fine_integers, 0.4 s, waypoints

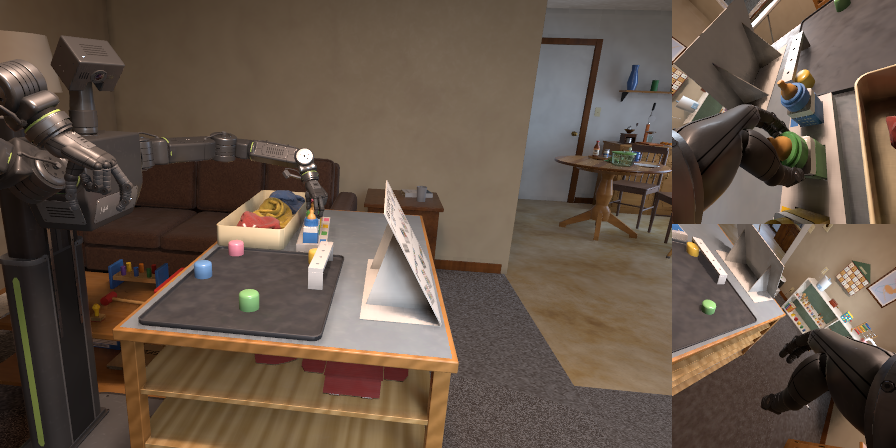R 384 -473 333, 0 0 -100, 96 29 0, 56, tips 13 5 105, 20 74 105, 5 74 105, -9 34 55, -18 33 50. L 597 415 104, -1 1 -100, -63 78 1, 46, tips 12 -9 105, 21 -68 105, 5 -68 105, -8 -34 50, -18 -33 45. Base. Camera 839 -1155 521, -10 96 -27, 99 11 4
38397,-47263,33273,18657,25272,-48,5626,1293,479,10469,2030,7353,10540,514,7376,10524,-859,3356,5514,-1795,3278,4975,59661,41526,10362,10389,-29577,-171,4595,1185,-933,10458,2058,-6786,10518,538,-6791,10520,-806,-3373,4961,-1792,-3288,4505,0,0,0

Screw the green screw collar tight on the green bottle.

38339,-47192,33328,18660,25270,-43,5642,1302,484,10470,2026,7347,10533,509,7375,10522,-865,3381,5520,-1747,3302,4970,59599,41599,10366,22138,-22202,-88,5902,1286,-323,10458,2050,-7463,10519,539,-7613,10522,-806,-3374,5213,-1792,-3288,4807,2,-7,-4
